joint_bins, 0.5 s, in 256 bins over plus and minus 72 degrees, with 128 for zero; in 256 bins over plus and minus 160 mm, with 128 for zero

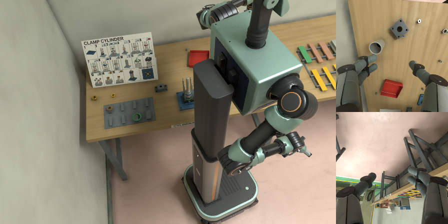R joints -46 -1 122 9 -46 -108, 284 -207 946, 51 12 -85, -23 97 0, 70, tips 0 -44 145, 12 43 147, -12 43 147. L joints 7 50 81 50 -92 69, 436 542 1046, 0 -1 -100, -25 -97 1, 70, tips 0 47 146, 12 -40 147, -12 -41 147. Torso joints 943. Base. Camera -460 -598 2317, 15 53 -84, 92 -39 -9

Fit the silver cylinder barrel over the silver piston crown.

128 128 128 128 128 128 141 128 128 128 128 128 128 128 128 128 148 119 90 115 137 103 133 128 125 128 128 128 128 128 128 128 128 128 128 128
